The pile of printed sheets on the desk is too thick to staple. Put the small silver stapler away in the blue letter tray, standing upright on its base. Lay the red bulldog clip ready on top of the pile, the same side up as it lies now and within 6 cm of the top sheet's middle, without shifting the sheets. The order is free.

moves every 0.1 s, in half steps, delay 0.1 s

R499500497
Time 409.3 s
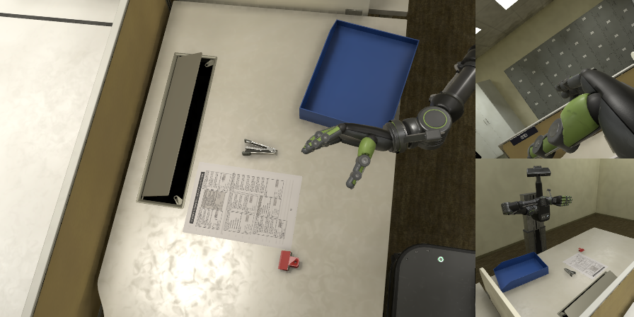C566 R516748356435510425425478562084t516498613i525600610m507602614r489602610l471598591e617764429

Ri499500500m500499500
Ri497500500m499483499r499492502l500498501
Ri495500500m499459487r498467499l501481506
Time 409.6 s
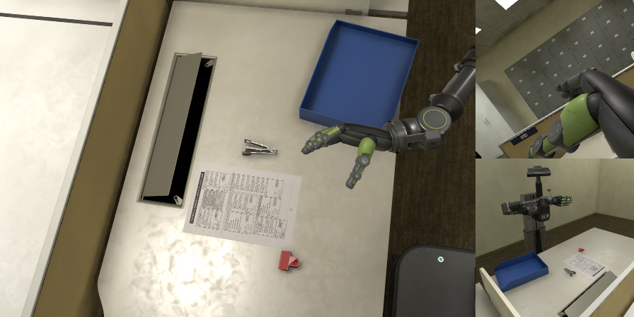C566 R516749356435510425425478562084t516498613i524600610m506598615r488600611l471597591e617764429

Ri494500499m500452466r499447479l502457498
Ri495500499m500469463r500456457l503451476
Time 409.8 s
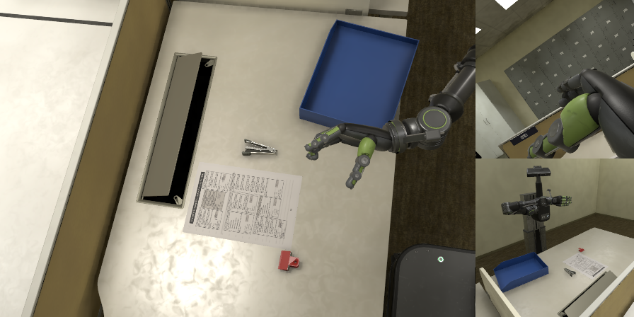C566 R516749356435510425425478562067t516498613i520600609m505562601r487567608l471576597e617764429

Rm501488471r501479457l503468463
Rm501497489r501498474l501490471
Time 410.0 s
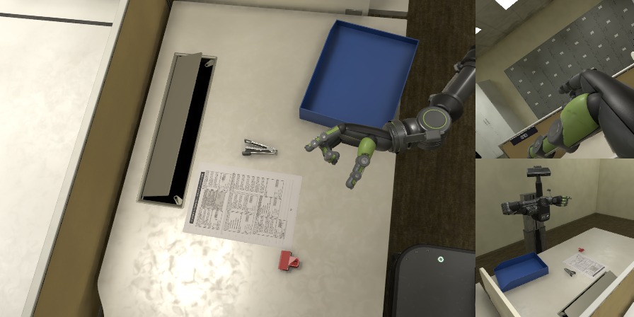C566 R516749356435510425425478562061t516498613i518600609m506551577r487545574l474544572e617764429

Rm500499495r501501491
Rm500500497r500500497l500500495
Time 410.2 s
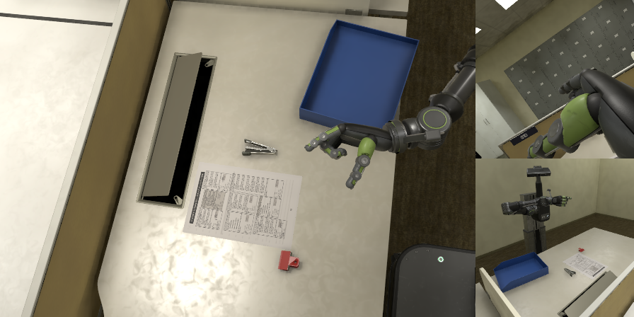C566 R516749356435510425425478562061t516498613i517600609m506550573r488546565l474544560e617764429

R494510494502504497500t500505500i499496502
R485528489502510492500
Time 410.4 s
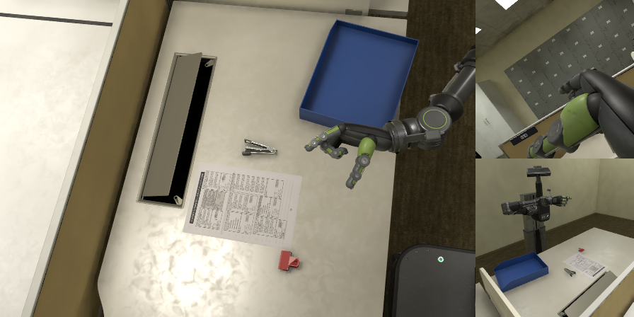C566 R515749356434511425425479563059t516499613i517599609m506550571r488546564l474544558e617764428

R471552478502516485500t500505500
R457574470502524478500t500504500
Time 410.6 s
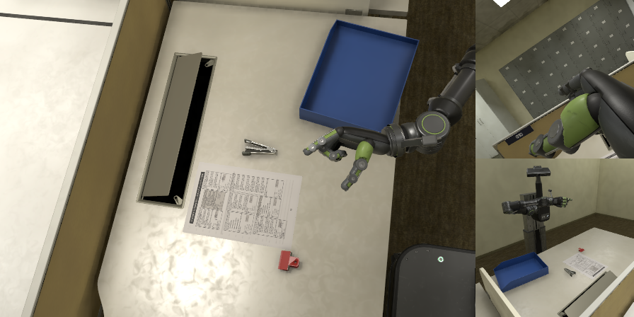C566 R513754354431514429427482566054t516503613i516596610m506550571r488546564l474544558e613760427

R452588467504530474500t500504500i500498501
R454594468505532473500t500504500
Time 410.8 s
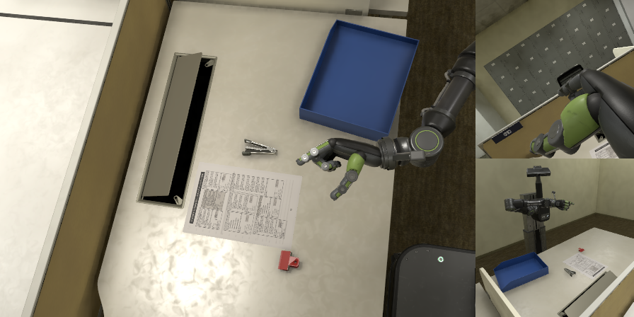C566 R508763352426521436433487573052t516505613i516596610m506550571r488546564l474544558e605753422

R460594470505530473500i500497501
R464594470503530472500t500505500i500496501
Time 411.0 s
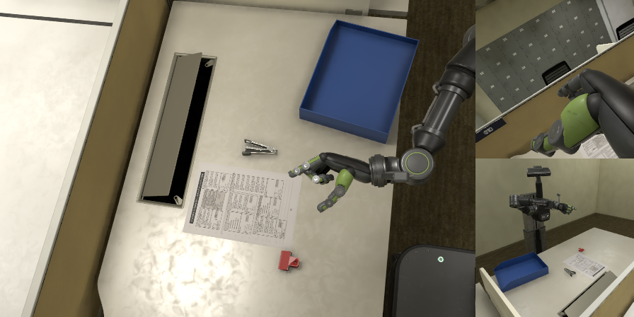C566 R504772349422529444440492579049t516507613i517594611m506550571r488546564l474544558e597748416

R469594470503532472500t501519499i501484502m500500498r500500498l500500499
R473592470505532473500t500505500i500494501m500500499r500500499l501500500
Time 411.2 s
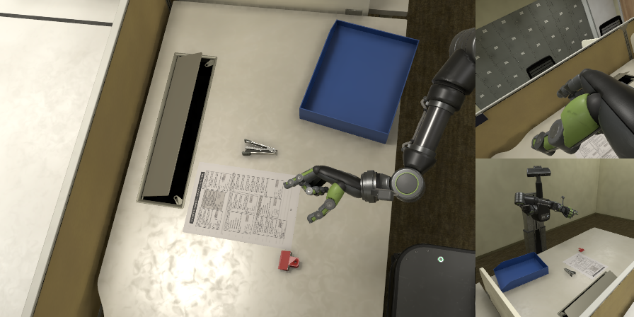C566 R500782347420537452448497585040t517513614i517589612m506550570r488546564l474544558e588745408

R479592472505530473500t500495500i500503500m500500501l500500501
R485592475505530473500m500500501r500500501l500500501
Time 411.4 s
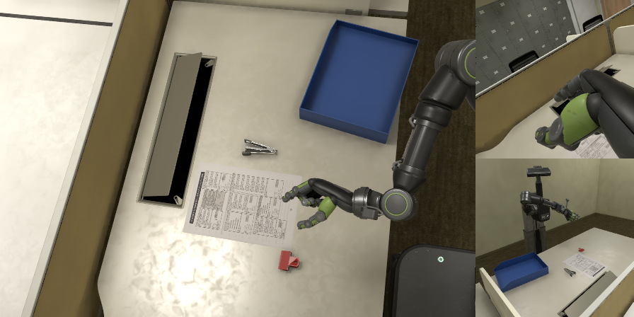C566 R498791344419545462457500590037t517515614i517587612m506550570r488546563l474544558e580745400

R490592478503530472500e433530428
R495594476503532472500e439538430
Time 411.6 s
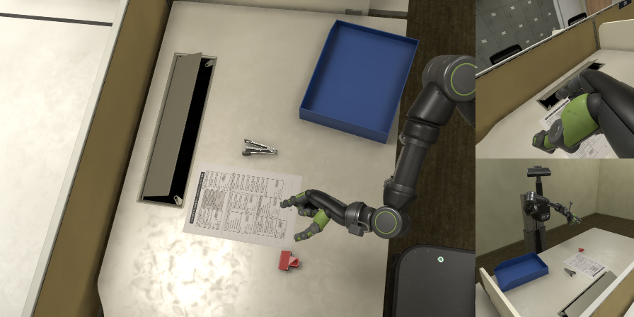C566 R496801343420553470467503594045t516509614i517590612m506550571r488546563l474544558e574747393

R499592478505530473500e446544431
R503592479505530473500
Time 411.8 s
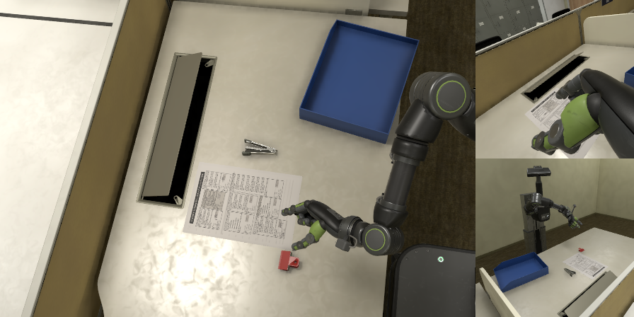C566 R496810341423561479478504597046t516508614i517590612m506550571r488546564l474544558e568752387

R509592480505530473500
R515592483505530473500
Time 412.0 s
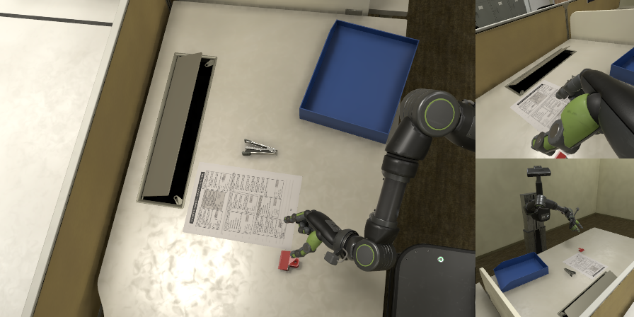C566 R497820339428568488488505599046t516508614i517590612m506550571r488546564l474544558e564757380

R519592483504530474500
R523594485502530473500
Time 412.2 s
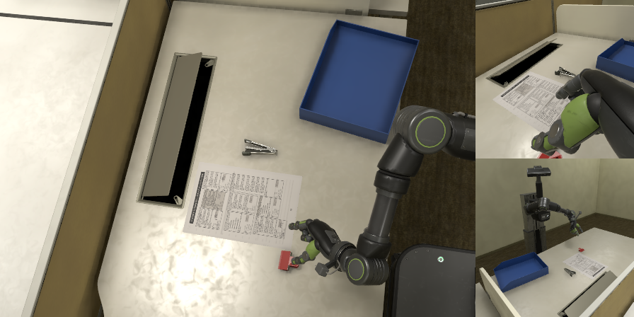C566 R498829338433574496499504600046t516508614i517590612m506550571r488546564l474544558e561762374

R527588486502528473500
R527578490503526476500
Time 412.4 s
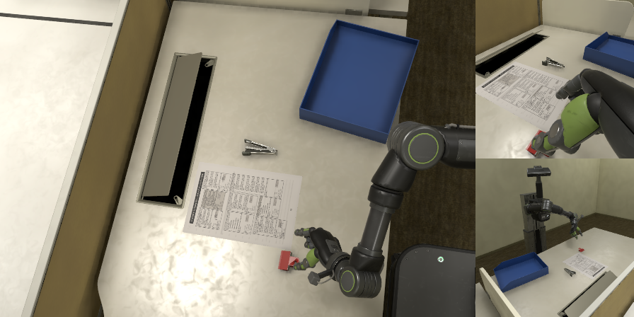C566 R501839337441580503509503599046t516508614i517590612m506550571r488546564l474544558e559769369

R523562493504520481500
R517550494502516485500
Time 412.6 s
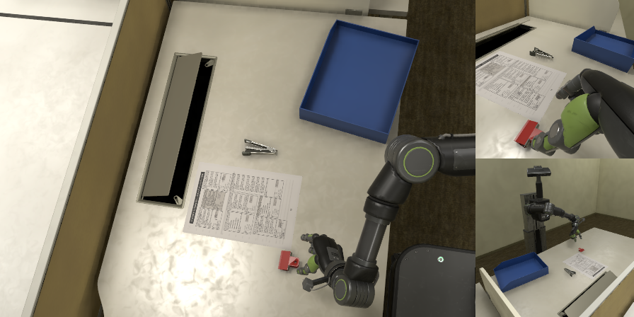C566 R504846336447584509517501598046t516508614i517590612m506550571r488546564l474544558e558774365

R512530495501510491500
R506514497
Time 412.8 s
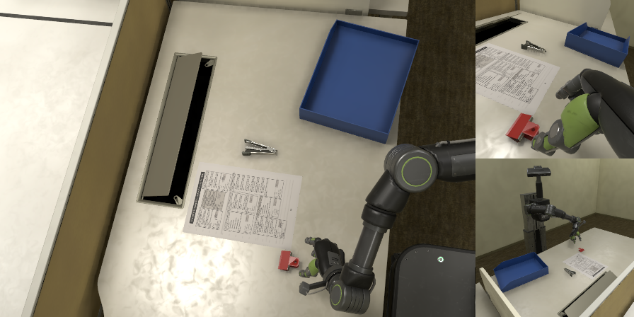C566 R505849335451586511521500598046t516508614i517590612m506550571r488546564l474544558e558777363

hold
hold
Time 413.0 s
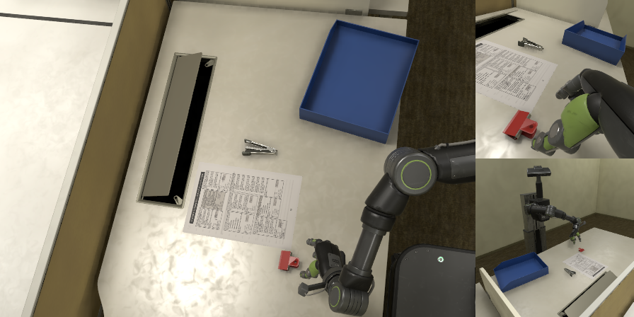C566 R505850335451586511522500598046t516508614i517590612m506550571r488546564l474544558e558778362

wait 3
R503496499
hold
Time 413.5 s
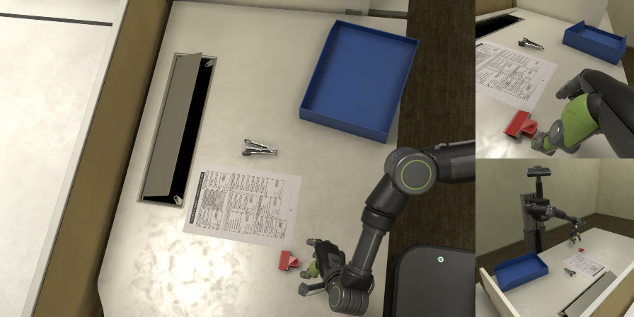C566 R505850335451586511522500598046t516508614i517590612m506550571r488546564l474544558e558778362

hold
R500498500
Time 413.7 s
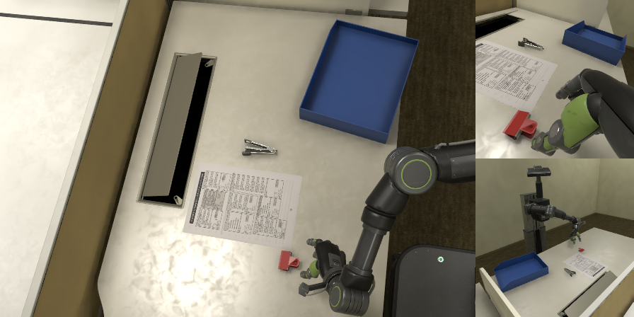C566 R505850335451586511522500598046t516508614i517590612m506550571r488546564l474544558e558777362

hold
hold
R493508500
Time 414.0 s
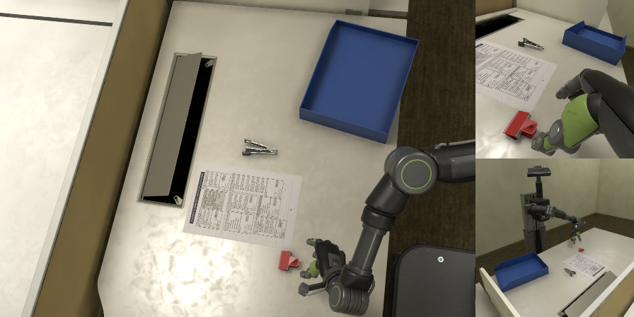C566 R505849335451586511522500598046t516508614i517590612m506550571r488546564l474544558e558777362

R479524500
R465542500500498500500
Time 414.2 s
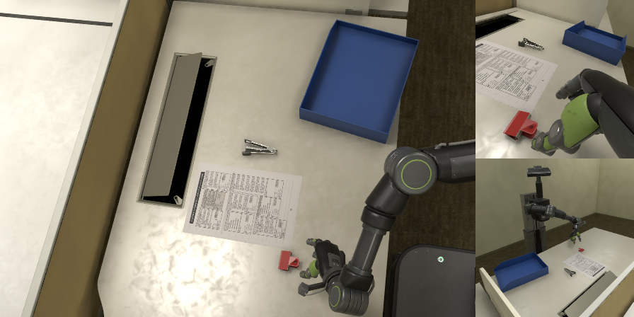C566 R504850336451586511522500598046t516508614i517590612m506550571r488546564l474544558e558779361

R456554500
R457554502
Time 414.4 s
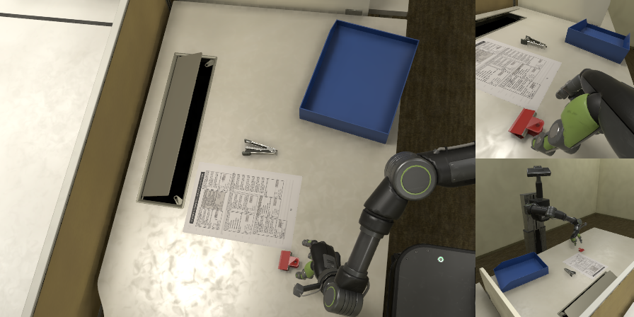C566 R500855336451586511521500598046t516508614i517590612m506550571r488546564l474544558e559784358

R466548503t500499500i500499500
R480534502
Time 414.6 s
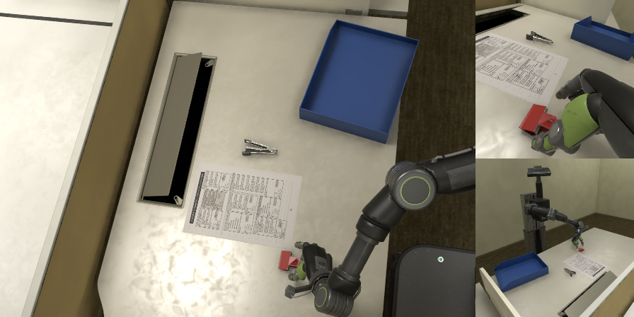C566 R496861336451587511521500598046t516508614i517590612m506550571r488546564l474544558e560789354

R489522503t500505500i500495501m500500499r500500499l500500499
R495510501t500501500i499502500m500500501r500501500l500500499
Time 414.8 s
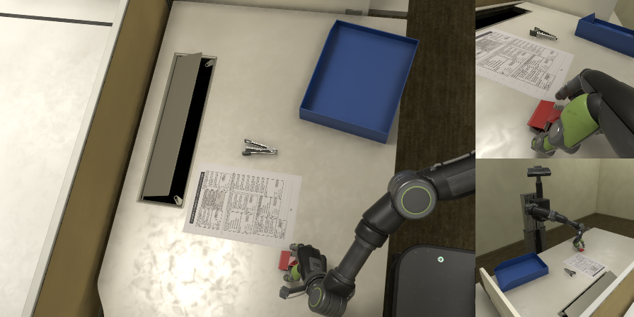C566 R494864336451587511521500598045t516507614i517586612m506550571r488546564l474544558e561792353

Rt500499500i499502500m500500501l500500499
Rt500501500i499504499l500500501
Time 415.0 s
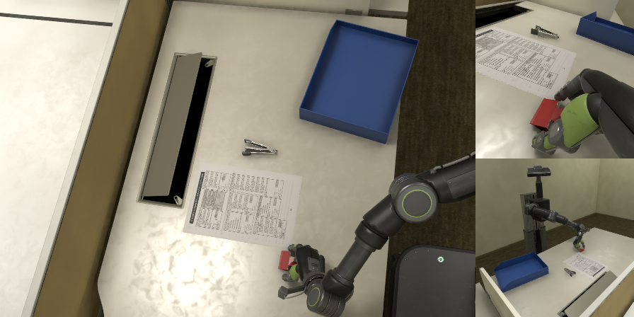C566 R493865337451586511521500598042t516509614i517586613m506550571r488546563l474544557e561792352

R501498498t500499500i500499500l500500501
Rt500505500i500493501m500500499r500499500
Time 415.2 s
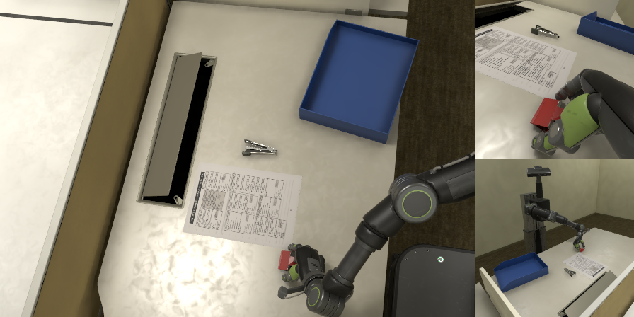C566 R493865336451586510521500598044t516509614i517588612m506550571r488547564l474544558e561792352

Rt500510500
Rt500510500i501492501
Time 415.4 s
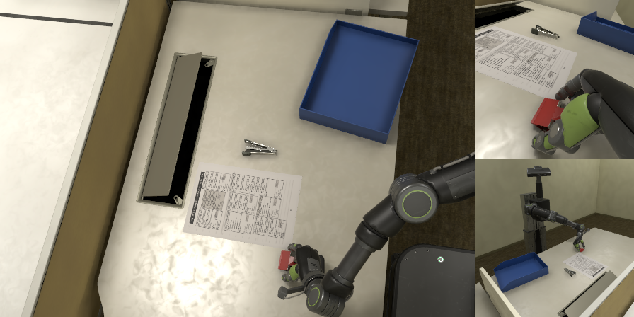C566 R493865336451586510521500598040t516511614i517584613m506550571r488546564l474544558e561792352

Rt500509500i500496501
Rt500497500i500499500
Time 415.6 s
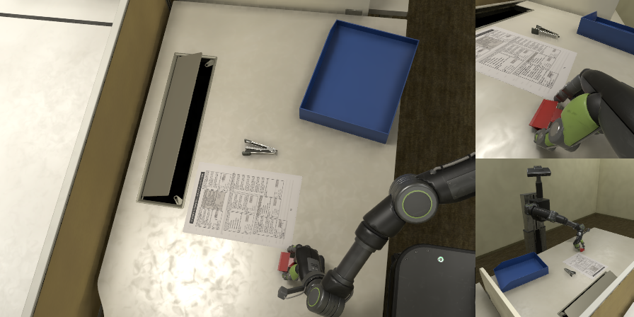C566 R493865336451586510521500598032t516517614i517580613m506550570r488546564l474544558e561792352

Rt500501499i500496500m500500499r500500499l500500499
Rt501507499i501492500m500500497r500500497l500500498
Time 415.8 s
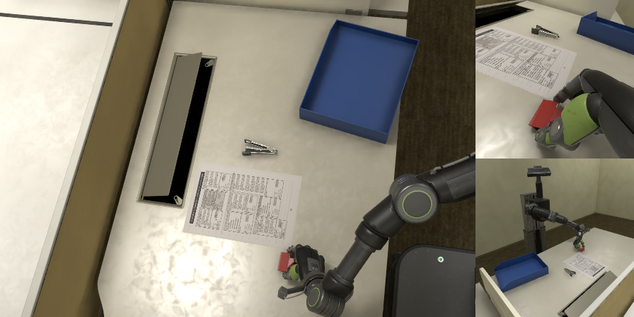C566 R493865336451586510521500598033t516515614i517579613m506550570r488546564l474544558e561792352

Rt501511499i500492500l501500498
R502492501t501515498i500492500m500500497l501500498
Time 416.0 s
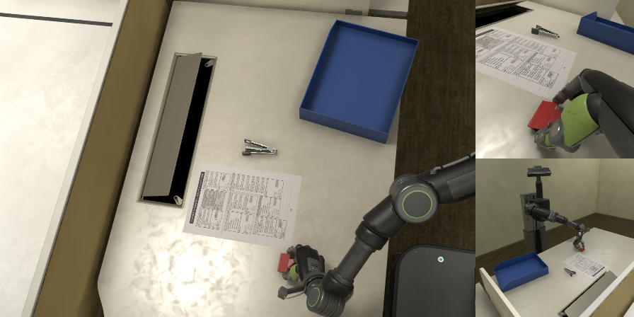C566 R493865336451586510521500598031t516516613i518576613m506550568r488546562l474544557e561792352

R502480501t501517497i501490499m500500497r500500498l501500498
R498464503i501489499r500500498
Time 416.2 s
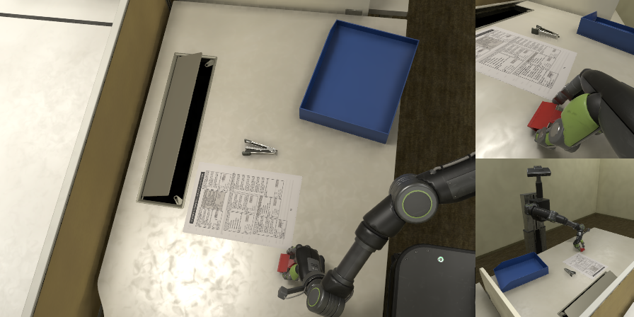C566 R493864336451586511521500598030t516517613i517577613m506550567r488546561l475544556e561791353

R495452509t502513498m500500497r500500498l500500498
R490448513
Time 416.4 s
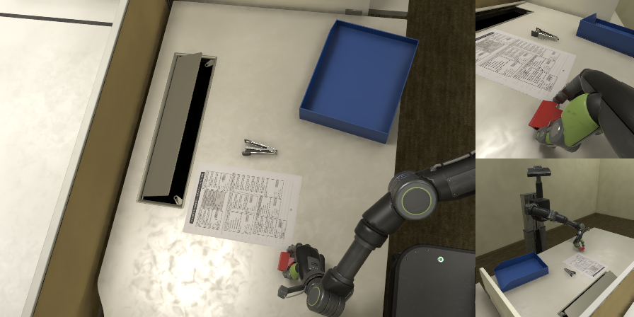C566 R493860337451586510521500598029t516518613i517577613m506550565r488546559l475544555e560788355

R491452516i502487499m500500498r500500498l500500498
R494466510m500500498r500500498l500500498
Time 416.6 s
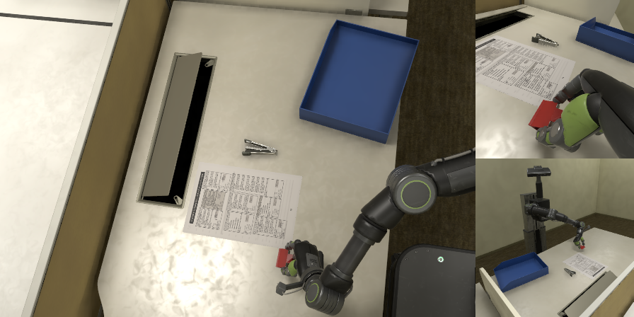C566 R492855338451586510521500598029t516518613i517577613m506550564r488546559l475544554e559785357

R497482505
hold
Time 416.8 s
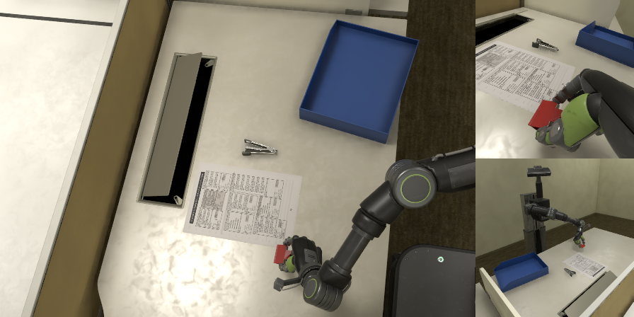C566 R491853339451586510521500598029t516518613i518577613m506550563r488546557l475544552e559783358

Rm500500499r500501499l500501499
hold
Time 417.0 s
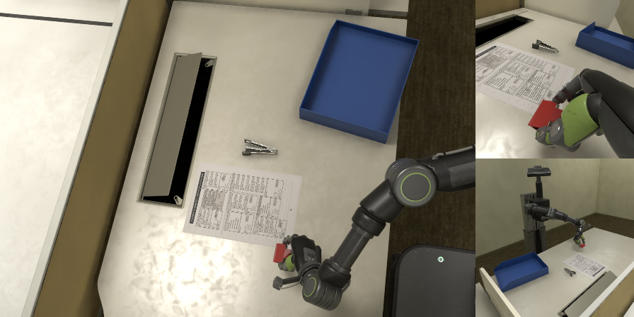C566 R491852339451586510521500598029t516518613i518577613m506550562r488546557l475544552e559783358

R498500503500498500500
R488498521500492500500
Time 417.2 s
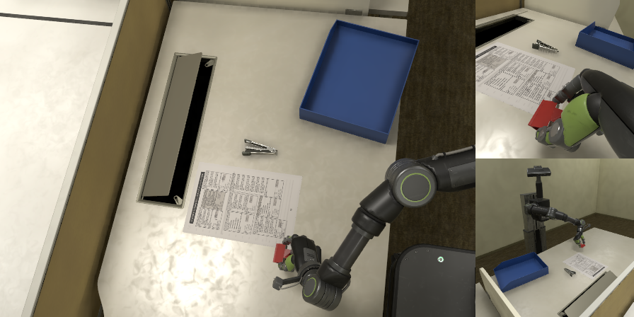C566 R491852340451586510521500598029t516518613i518577613m506550561r488547556l474545551e559783358

R473498542500484500500r500501499l500501499
R455496569500474500500
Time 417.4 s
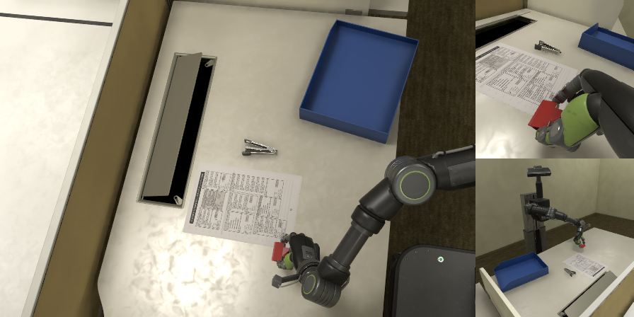C566 R488852343450586508516500599029t516518613i518577613m506550561r488547556l474545551e558782361

R443498585500468500500
R435496594500464500500
